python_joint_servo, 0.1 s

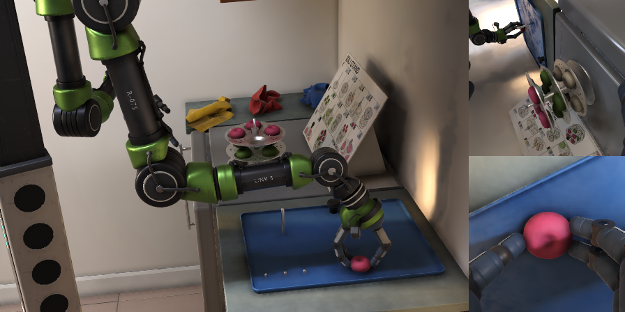R joints 23 2 92 -14 -56 -158, 502 -422 881, 0 0 -100, -75 66 0, 37, tips 0 -27 145, 12 28 146, -12 26 146. L joints 52 -9 107 34 -106 -136, 345 298 986, 18 -92 -35, 30 39 -87, 126, tips 0 75 145, 12 -74 147, -12 -74 147. Torso joints 747. Base. Camera -230 -1378 1704, 38 82 -42, 89 -45 -7
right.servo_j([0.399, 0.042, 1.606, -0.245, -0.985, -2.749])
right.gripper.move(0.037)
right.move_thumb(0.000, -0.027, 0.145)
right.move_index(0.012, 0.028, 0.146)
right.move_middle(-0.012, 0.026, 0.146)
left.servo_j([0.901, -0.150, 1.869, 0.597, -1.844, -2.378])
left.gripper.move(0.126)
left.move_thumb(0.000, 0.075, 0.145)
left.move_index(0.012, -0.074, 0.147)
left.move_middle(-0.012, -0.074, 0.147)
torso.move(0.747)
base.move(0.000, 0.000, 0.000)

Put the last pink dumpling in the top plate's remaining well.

right.servo_j([0.396, 0.041, 1.670, -0.237, -1.048, -2.765])
right.gripper.move(0.022)
right.move_thumb(0.000, -0.024, 0.145)
right.move_index(0.012, 0.024, 0.146)
right.move_middle(-0.012, 0.024, 0.146)
